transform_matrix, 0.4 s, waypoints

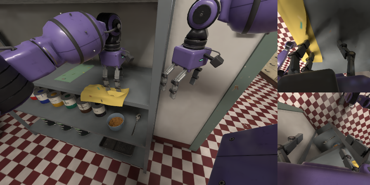R 436 -361 971, 0 0 -100, 0 100 0, 128. L 650 -160 937, 0 1 -100, 75 -67 -1, 91. Camera 214 -41 1229, 68 -38 -62, -48 -87 0
right matrix: -1.000 0.001 0.001 0.436 0.001 1.000 0.000 -0.361 -0.001 0.000 -1.000 0.971; gripper: 0.128
left matrix: 0.666 0.746 0.000 0.650 0.746 -0.666 0.014 -0.160 0.010 -0.010 -1.000 0.937; gripper: 0.091

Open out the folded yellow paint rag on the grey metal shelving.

right matrix: -1.000 0.001 0.001 0.436 0.001 1.000 0.000 -0.362 -0.001 0.000 -1.000 0.971
left matrix: 0.666 0.746 -0.003 0.642 0.746 -0.666 0.008 -0.152 0.003 -0.008 -1.000 0.931; gripper: 0.113
